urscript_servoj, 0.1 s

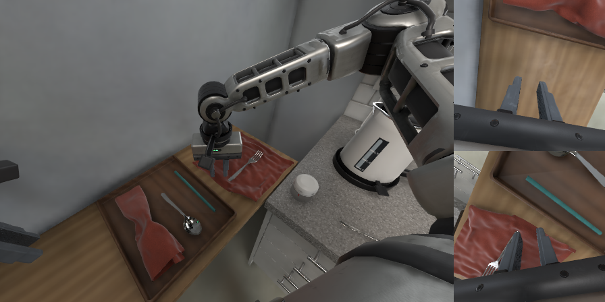R joints 106 34 -116 113 -84 70 94, 390 -118 74, 0 -1 -100, 32 95 -1, 24. L joints 81 77 -80 132 -89 85 -12, 329 258 113, 5 -12 -99, -92 -40 0, 26. Torso joints 475. Base. Head -22 45. Camera 115 -31 441, 66 -27 -71, -38 -93 0
servoj([1.8570, 0.5854, -2.0314, 1.9671, -1.4582, 1.2139, 1.6353]) # right
rq_move(200) # right
servoj([1.4146, 1.3386, -1.3989, 2.3049, -1.5612, 1.4840, -0.2010]) # left
rq_move(195) # left
set_torso([0.475])
set_base([0.000, 0.000, 0.0000])
set_head([-0.3845, 0.7847])

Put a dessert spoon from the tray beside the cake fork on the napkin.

servoj([1.8427, 0.5366, -2.0109, 1.9699, -1.4645, 1.2106, 1.5699]) # right
rq_move(207) # right
servoj([1.4138, 1.3394, -1.3991, 2.3045, -1.5612, 1.4830, -0.2023]) # left
set_head([-0.3832, 0.7847])
